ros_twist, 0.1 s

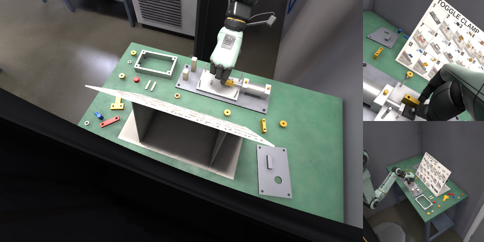R 488 144 881, 5 3 -100, 99 -11 4, 0, tips 21 45 148, 23 68 150, 8 54 75, -13 52 67. Base. Camera 918 136 1405, -37 -14 -92, -33 94 -1

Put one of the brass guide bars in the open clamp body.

twist: {linear: {x: -0.002, y: -0.004, z: -0.012}, angular: {x: 0.00, y: 0.00, z: 0.00}}
gripper: {position: 0.000}
thumb: {thumb_x: 0.000, thumb_y: 0.000, thumb_z: 0.000}
index: {index_x: 0.000, index_y: 0.000, index_z: 0.000}
middle: {middle_x: 0.000, middle_y: 0.000, middle_z: 0.000}
ring: {ring_x: 0.000, ring_y: 0.000, ring_z: 0.000}
cmd_vel: {linear: {x: 0.000, y: 0.000}, angular: {z: 0.00}}
